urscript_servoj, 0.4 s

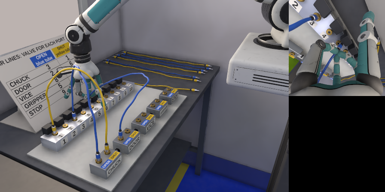R joints -19 62 68 2 54 108, 672 217 958, -7 1 -100, 0 -100 -1, 1, tips 0 -8 133, 95 -31 143, 5 6 132, -6 8 134, -90 -29 145. Torso joints 840. Base. Camera 54 900 1442, 42 -77 -47, -88 -47 -1
servoj([-0.3276, 1.0757, 1.1943, 0.0370, 0.9377, 1.8765])
rq_move(253)
set_thumb([0.000, -0.008, 0.133])
set_index([0.095, -0.031, 0.143])
set_middle([0.005, 0.006, 0.132])
set_ring([-0.006, 0.008, 0.134])
set_little([-0.090, -0.029, 0.145])
set_torso([0.840])
set_base([0.000, 0.000, 0.0000])

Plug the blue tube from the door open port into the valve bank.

servoj([-0.3270, 1.0660, 1.2013, 0.0100, 0.8721, 1.8820])
rq_move(255)
set_thumb([0.000, -0.002, 0.128])
set_index([0.099, -0.032, 0.139])
set_middle([0.001, 0.002, 0.128])
set_ring([-0.002, 0.002, 0.129])
